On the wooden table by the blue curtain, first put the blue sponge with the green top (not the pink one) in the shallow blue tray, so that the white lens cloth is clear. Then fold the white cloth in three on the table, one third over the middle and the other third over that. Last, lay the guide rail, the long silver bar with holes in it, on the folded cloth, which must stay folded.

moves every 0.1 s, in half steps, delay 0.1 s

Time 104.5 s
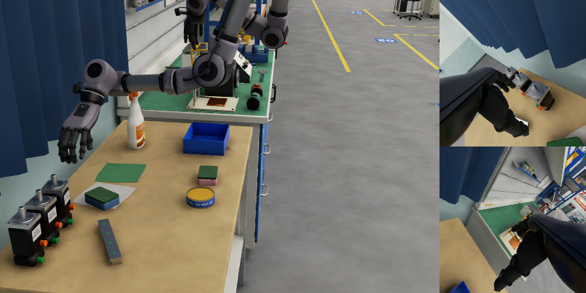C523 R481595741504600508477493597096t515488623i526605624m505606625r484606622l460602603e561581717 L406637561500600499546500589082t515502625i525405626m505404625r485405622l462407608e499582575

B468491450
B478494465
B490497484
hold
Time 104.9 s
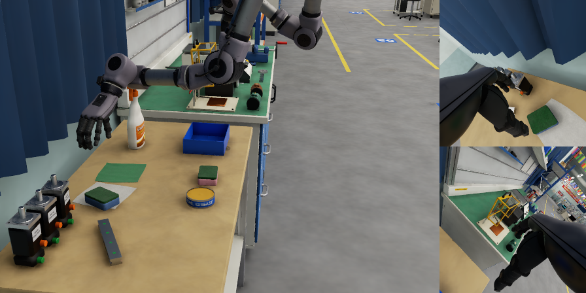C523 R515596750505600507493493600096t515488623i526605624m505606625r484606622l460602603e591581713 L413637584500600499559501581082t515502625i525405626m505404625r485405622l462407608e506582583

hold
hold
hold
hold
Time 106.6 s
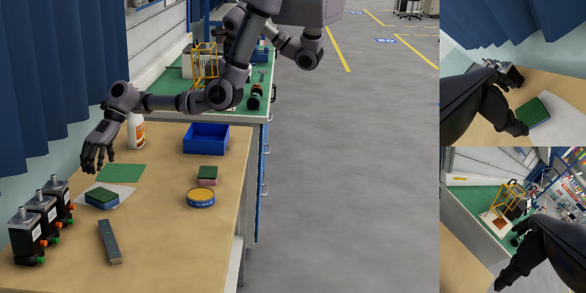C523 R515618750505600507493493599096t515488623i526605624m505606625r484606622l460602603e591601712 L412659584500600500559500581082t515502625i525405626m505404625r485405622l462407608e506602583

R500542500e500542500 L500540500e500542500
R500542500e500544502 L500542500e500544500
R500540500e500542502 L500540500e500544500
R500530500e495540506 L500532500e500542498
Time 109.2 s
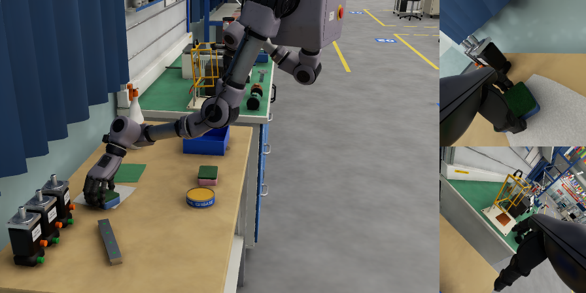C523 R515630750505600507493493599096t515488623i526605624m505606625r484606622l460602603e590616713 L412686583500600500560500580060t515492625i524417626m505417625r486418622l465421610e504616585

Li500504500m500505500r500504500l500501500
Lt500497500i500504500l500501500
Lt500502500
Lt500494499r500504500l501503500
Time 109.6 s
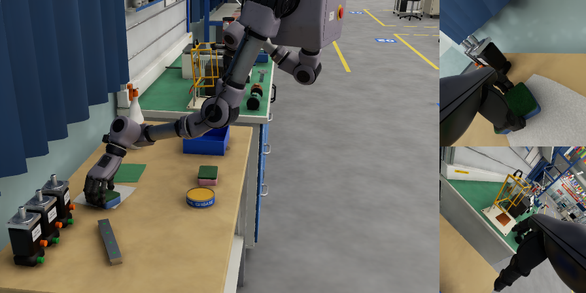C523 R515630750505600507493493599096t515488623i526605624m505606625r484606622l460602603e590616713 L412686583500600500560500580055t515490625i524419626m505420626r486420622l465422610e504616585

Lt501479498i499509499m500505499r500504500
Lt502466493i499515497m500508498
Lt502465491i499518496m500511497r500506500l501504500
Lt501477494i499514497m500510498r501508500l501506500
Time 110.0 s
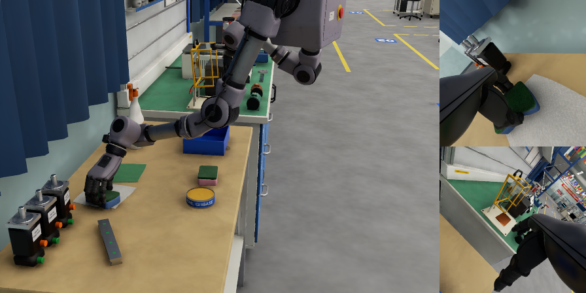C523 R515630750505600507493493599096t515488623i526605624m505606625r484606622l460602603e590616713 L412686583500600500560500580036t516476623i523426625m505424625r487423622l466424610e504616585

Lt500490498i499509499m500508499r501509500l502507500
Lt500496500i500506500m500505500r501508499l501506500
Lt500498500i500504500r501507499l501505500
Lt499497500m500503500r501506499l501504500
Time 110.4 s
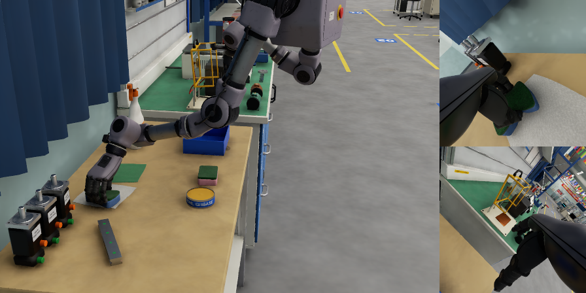C523 R515630750505600507493493599096t515488623i526605624m505606625r484606622l460602603e590616713 L412686583500600500560500580032t516476624i523429625m505429625r487430622l467431610e504616585

Lt499496500i500504500
Lt499496500i500503500
Lt499495499i500502500m500502500
Lr500504500
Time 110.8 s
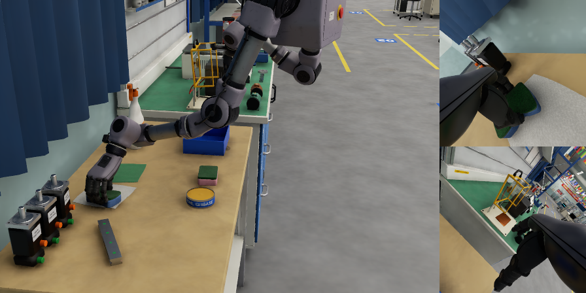C523 R515630750505600507493493599096t515488623i526605624m505606625r484606622l460602603e590616713 L412686583500600500560500580039t516482625i523428626m505430625r487432622l468434610e504616585

Lt500494499
L500494500
L500472500
L502450502t499493500
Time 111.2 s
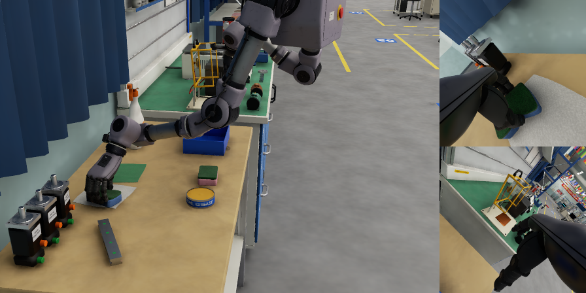C523 R515630750505600507493493599096t515488623i526605624m505606625r484606622l460602603e590616713 L412685583500600499560500580041t516485625i523428626m505429626r487433623l468434610e504616585

L507434507
L515436514500502498500i500502499
L520446520500514500500
L524464523500528500500
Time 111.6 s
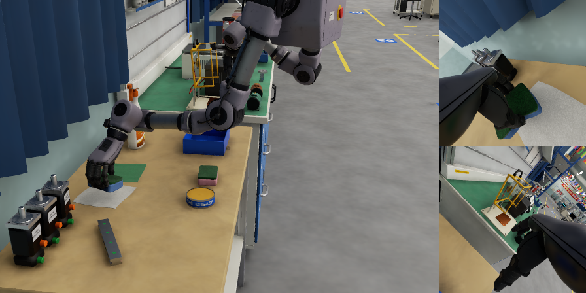C523 R515630750505600507493493600096t515488623i526605624m505606625r484606622l460602603e590615713 L414672585500600500561500579043t516486625i523427625m505429626r487433623l468434610e507617583

L529478525500536498500t499492499
L531484529500538498500
L533488534500538500500
L537492534502538500500
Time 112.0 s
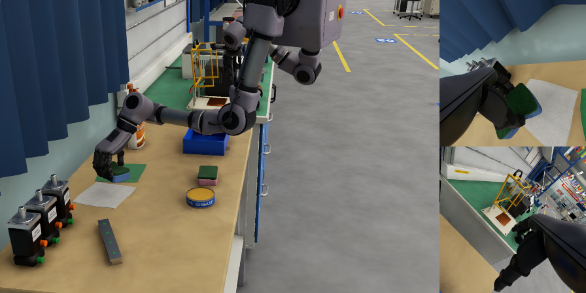C523 R515630750505600507493493600096t515488623i526605624m505606625r484606622l460602603e590615713 L420667591500600499579500561044t515487625i523427625m505429626r487433623l468434610e516619581

L539494534502538500500
L538492536500538500500
L540492539500538500500
L538494536502538500500
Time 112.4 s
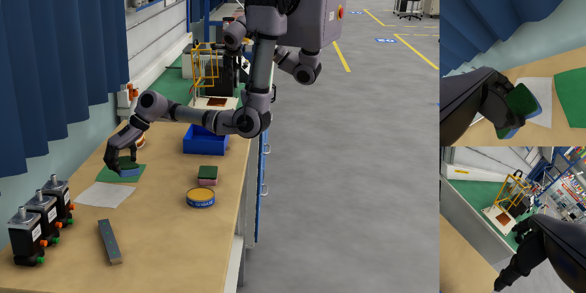C523 R515630750505600507493493600096t515488623i526605624m505606625r484606622l460602603e590616713 L428665599500600499593500537044t515487625i523427625m505429626r487433623l468434610e527621581

L539494534502538500500
L538494536500538500500
L538494538500538500500
L538494536500538498500
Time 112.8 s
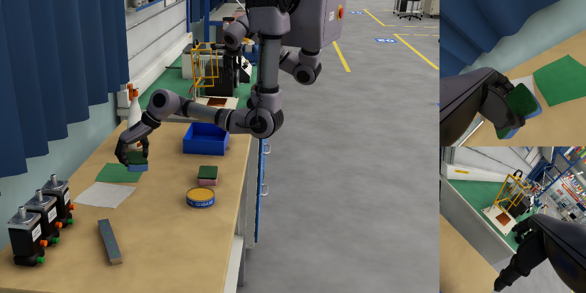C523 R515630750505600507493493599096t515488623i526605624m505606625r484606622l460602603e590616713 L436664606499600499600501510044t515487625i523427625m505429626r487433623l468434610e536621582

L533494532502532498500
L527494527502528500500
L516496516500516500500
hold
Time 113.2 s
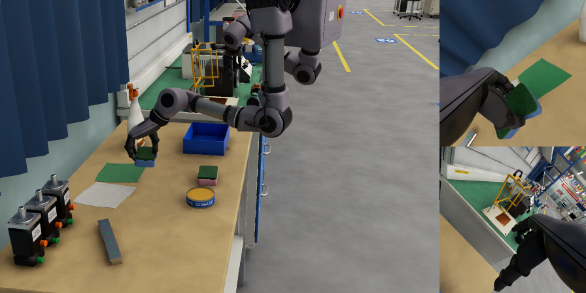C523 R515630750505600507493493599096t515488623i526605624m505606625r484606622l460602603e590616713 L442663613500600500599500487044t515487625i523427625m505429626r487433623l468434610e543621584

hold
hold
hold
B499500495
B498500485
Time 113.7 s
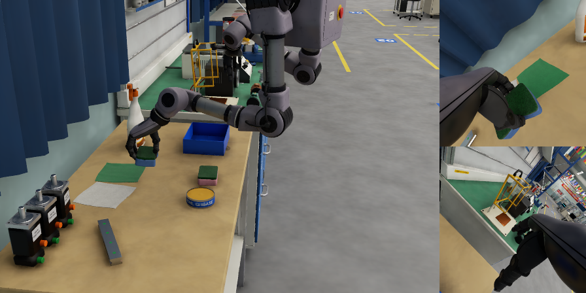C523 R515630750505600507493493599096t515488623i526605624m505606625r484606622l460602603e590616713 L443662613500600500599500487044t515487625i523427625m505429626r487433623l468434610e543621585

B496501474
B495501465
B493501456
B492501448
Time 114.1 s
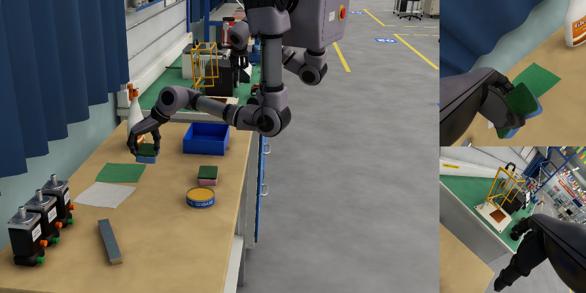C523 R524630753506600507499493600096t515488623i526605624m505606625r484606622l460602603e597615711 L443662620500600500598500480044t515487625i523427625m505429626r487433623l468434610e542621586

B490501439
B489502433
B488502427
B488502421
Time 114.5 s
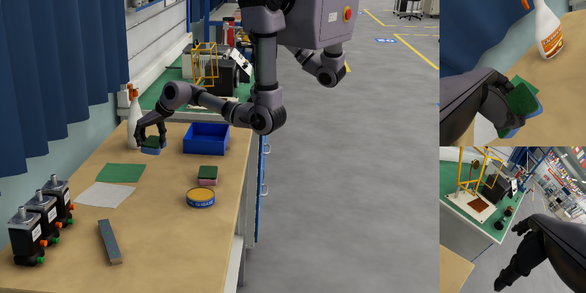C523 R549630756507600506516493598096t515488623i526605624m505606625r484606622l460602603e614615703 L447662639500600499593500464044t515487625i523427625m505429626r487433623l468434610e538621589

B487502420
B487502418
B487503416
B487503416
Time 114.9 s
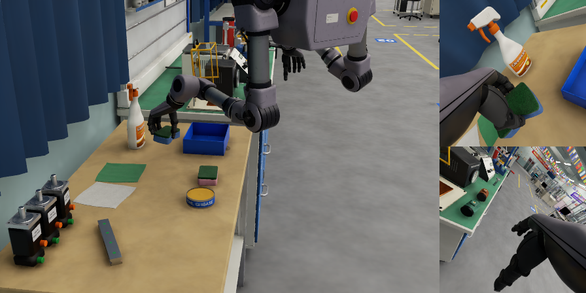C523 R588630753508600504542493591096t515488623i526605624m505606625r484606622l460602603e639615682 L459662667500600499581500441044t515487625i523427625m505429626r487433623l468434610e533621595

B487502418
B487502422
B488502427
B489502432
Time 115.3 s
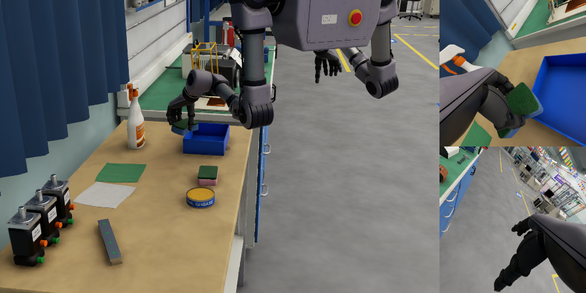C523 R621630741508600502562493578096t515488623i526605624m505606625r484606622l460602603e653615661 L475662689500600499565500424044t515487625i523427625m505429626r487433623l468434610e530621601

B491501438
B492501446
B493501454
B494501462
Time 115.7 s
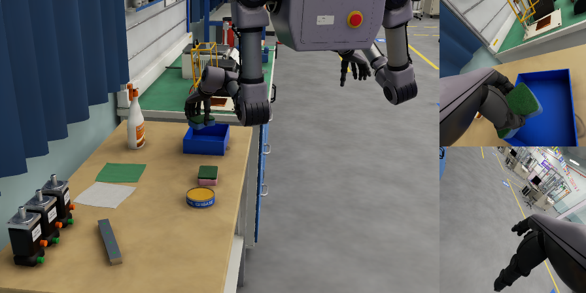C523 R641630730509600501573493568096t515488623i526605624m505606625r484606622l460602603e659615648 L489662701500600500552500414044t515487625i523427625m505429626r487433623l468434610e530621604

B495500472
B497500484
B499500494
hold
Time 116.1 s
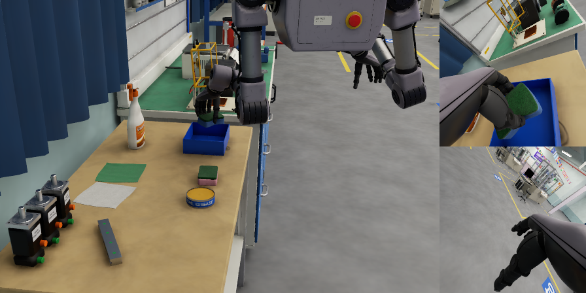C523 R651630722509600500579493561096t515488623i526605624m505606625r484606622l460602603e662615639 L497662706500600500544500410044t515487625i523427625m505429626r487433623l468434610e529621606

hold
hold
hold
L498524498
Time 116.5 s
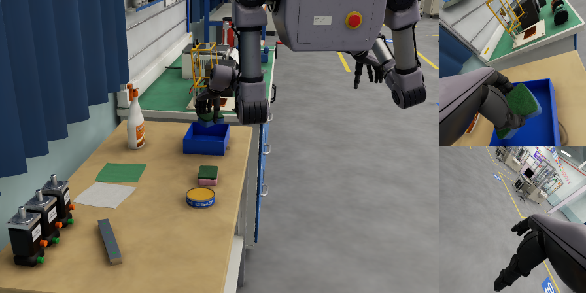C523 R651630722509600500579493561096t515488623i526605624m505606625r484606622l460602603e662616639 L497662706500600500544500410044t515487625i523427625m505429626r487433623l468434610e529621607

L498550496
L499570494
L499574494
L498566496
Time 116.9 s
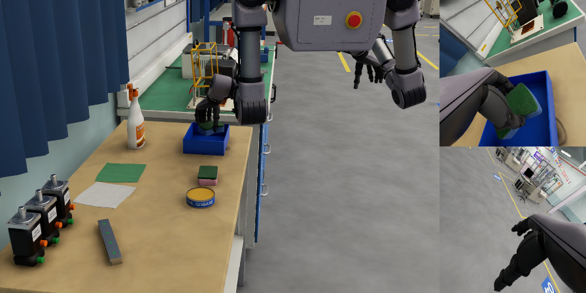C523 R651630722509600500579493561096t515488623i526605624m505606625r484606622l460602603e662616639 L497673705500600500544500410044t515487625i523427625m505429626r487433623l468434610e528621606

L498552496
L500538500
L500532500
L500518500
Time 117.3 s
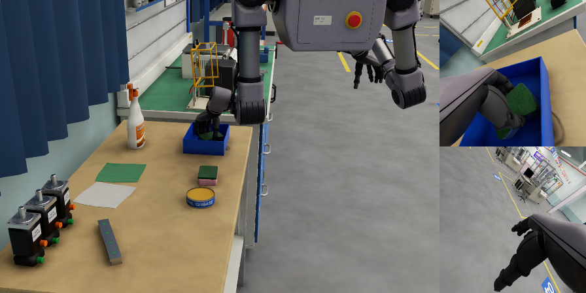C523 R651630722509600500579493561096t515488623i526605624m505606625r484606622l460602603e662616639 L496684705500600500544500410044t515487625i523427625m505429626r487433623l468434610e527621606

hold
hold
L500500500i500502500r500502499
Lt499496500i500498501m500497500r500496500l499495501
Lt499504500i501490501m500487500r499489500l497487501
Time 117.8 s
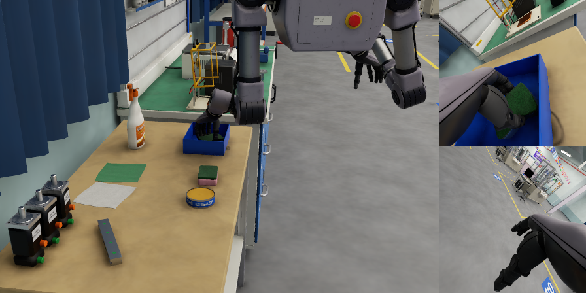C523 R651630722509600500579493561096t515488623i526605624m505606625r484606622l460602603e662616638 L496685705500600500544500410044t515487625i523427625m505429626r487433623l468434610e527621606

Lt500509500i501485500m500484500r498483500l495479499
Lt500509499i501487499m500485499r499486499
Lt500507499r499485498
Lt500503499m500496499r499492499
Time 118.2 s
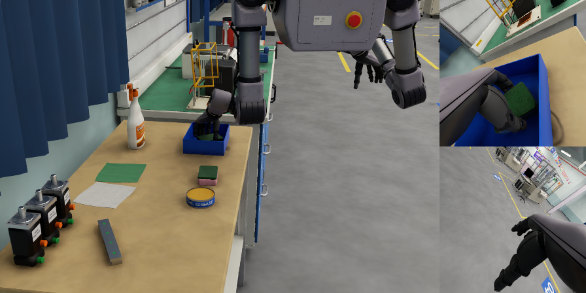C523 R651630722509600500579493561096t515488623i526605624m505606625r484606622l460602603e662616638 L496685705500600500544500410067t515495625i524412626m505413626r486416623l464414610e527621606

Lt500501500r500497500
Lt500499500i500501500
hold
Lr500501500
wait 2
L500476500
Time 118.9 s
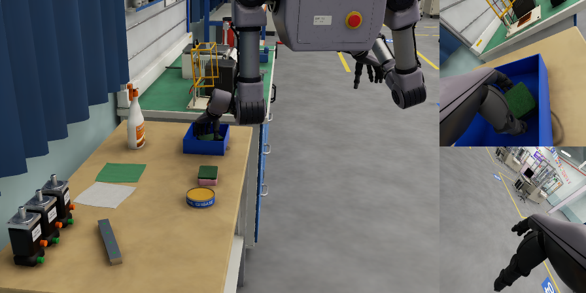C523 R651630722509600500579493561096t515488623i526605624m505606625r484606622l460602603e662616638 L496685705500600500544500410073t515497624i524410625m505409625r485409622l463412609e527621606

L500450500
L500430500
L500426500500502498500
L502440502500510500500
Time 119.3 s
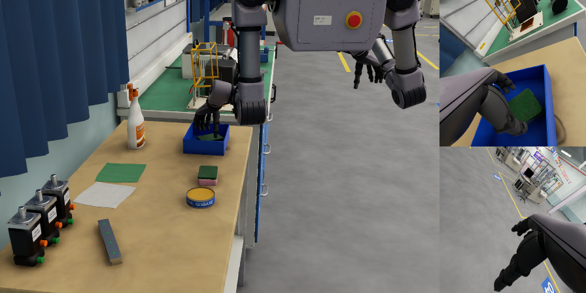C523 R651630722509600500579493561096t515488623i526605624m505606625r484606622l460602603e662616638 L496674705500600500544500410073t515497624i524410625m505409625r485410622l463412609e528621605

L500460504500520500500
L500476504500528500500
L500482502500534500500
L502486502500536500500
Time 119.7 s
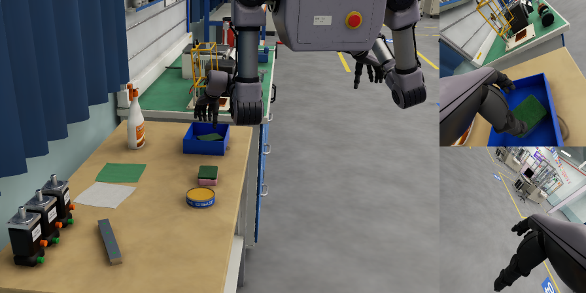C523 R651630722509600500579493561096t515488623i526605624m505606625r484606622l460602603e662615639 L496666705500600500529500404073t515497624i524410625m505409625r485410622l463412609e525621604

L502486502500534500500
L500486502500530500500
L500490502500526498500
L500494502498514498500
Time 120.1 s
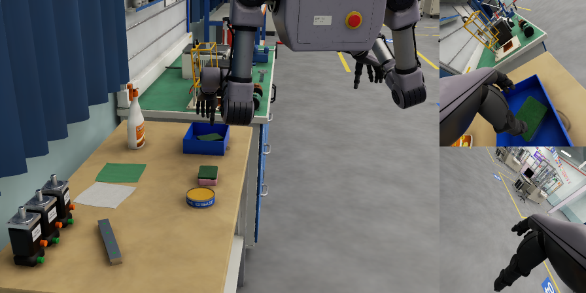C523 R651630722509600500579493561096t515488623i526605624m505606625r484606622l460602603e662615639 L497664706499600500506501400073t515497624i524410625m505409625r485410622l463412609e517621603

hold
L500500500500500500500
hold
hold
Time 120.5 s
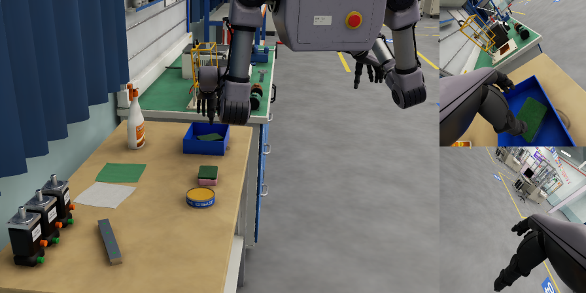C523 R651630722509600500579493561096t515488623i526605624m505606625r484606622l460602603e662616638 L497663706500600500501500400073t515497624i524410625m505409625r485410622l463412609e515620603

hold
Lt500501501i500497501m500500501r500501500
Lt500506501i501493501m500496501r501516497l501506502
Lt500511500i501491500m500490501r503538482l506528499
Lt500513498i501488498m500487500r503546458l510550478
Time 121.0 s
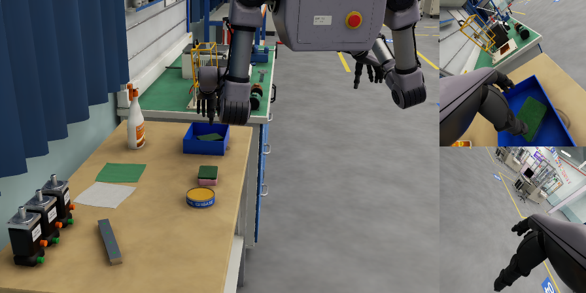C523 R651630722509600500579493561096t515488623i526605624m505606625r484606622l460602603e662616638 L497663706500600500502500400081t515501625i525404626m505407626r486420620l464415610e515620603

Li501492498m500489499r502531450l508542454
Ll503519457
Li500499500l500501476
Li500499500r500500496l500500492
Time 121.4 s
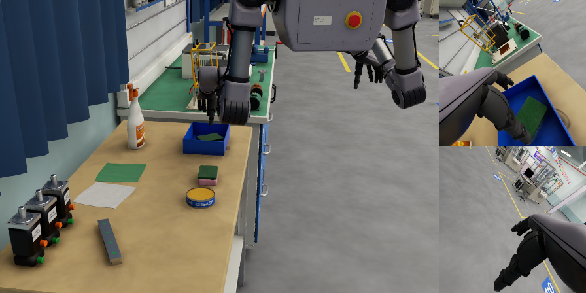C523 R651630722509600500579493561096t515488623i526605624m505606625r484606622l460602603e662616638 L497663706500600500502500400096t515512623i526395624m505394625r489460568l473464566e515620603

Ll500499496
Ll500499497 B501500503
B502500510
B503500520
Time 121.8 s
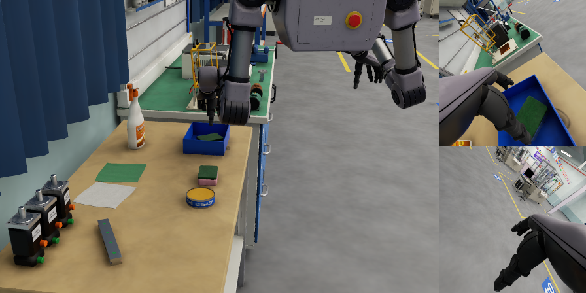C523 R650630723509600500578493562096t515488623i526605624m505606625r484606622l460602603e662616640 L496663705500600500503500400096t515512623i526394624m505394625r489460566l473463560e515620603

B504500530
L500500500 B506499540
B508499549
B509499557
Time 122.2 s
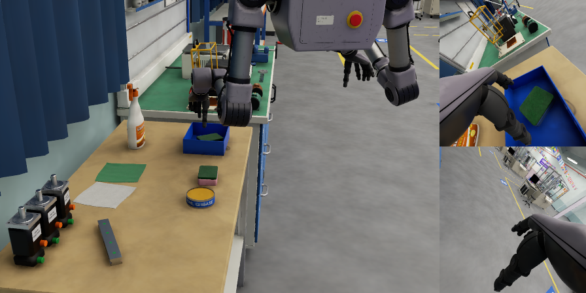C523 R639630731509600500572493569096t515488623i526605624m505606625r484606622l460602603e659616647 L487663699500600500512500401096t515512623i526394624m505394625r489460566l473463560e515620600

B510500563
B511500571
B513500576
B513500578
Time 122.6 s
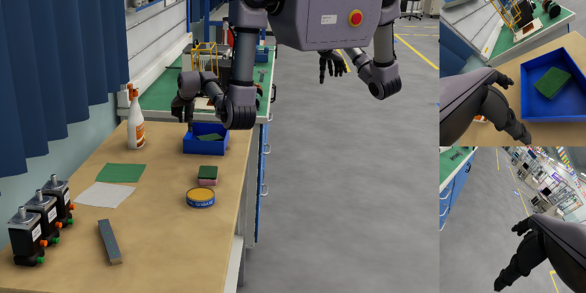C523 R615630744509600502558493581096t515488623i526605624m505606625r484606622l460602603e650616665 L471663684500600500530500405096t515512623i526394624m505394625r489460566l473463560e518620592

B513500583
B513499584
B513499583
B513500583
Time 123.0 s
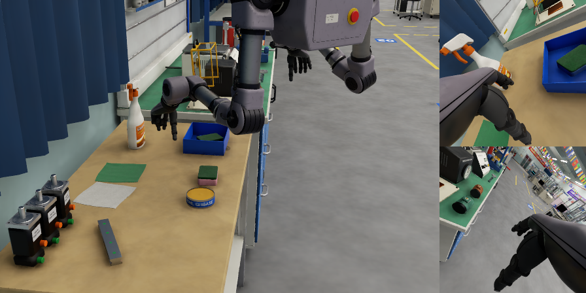C523 R581630754508600504537493593096t515488623i526605624m505606625r484606622l460602603e634616686 L456663662500600500552500415096t515512623i526394624m505394625r489460566l473463560e522620584

B513500581
B512500576
B512499572
B510499564
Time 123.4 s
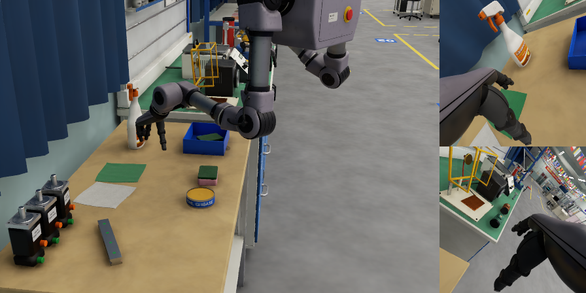C523 R547630756507600506515493599096t515488623i526605624m505606625r484606622l460602603e614616702 L446663637500600500570500429096t515512623i526394624m505394625r489460566l473463560e529620576

B509500559
B508500549
B507500542
B505499532
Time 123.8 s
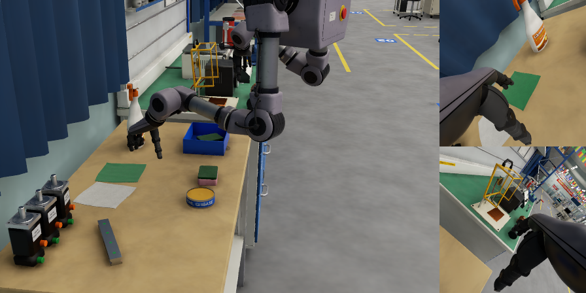C523 R523630752506600507498493600096t515488623i526605624m505606625r484606622l460602603e597616710 L443663618500600500581500442096t515512623i526394624m505394625r489460566l473463560e535620572

B503500522
B502500512
hold
hold
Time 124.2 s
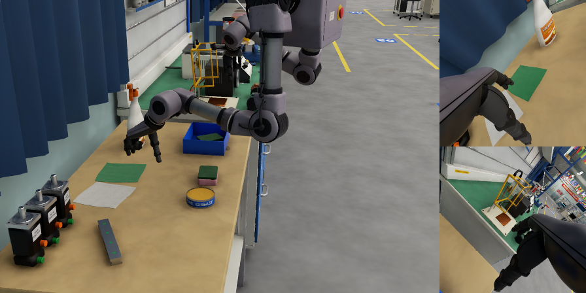C523 R515630750505600507493493599096t515488623i526605624m505606625r484606622l460602603e590616713 L443663612500600500584500446096t515512623i526394624m505394625r489460566l473463560e538620571

hold
hold
hold
L491508487500506500500t500492501i500503501m500504500
L483516472500512500500t500489501i499507501m500508500
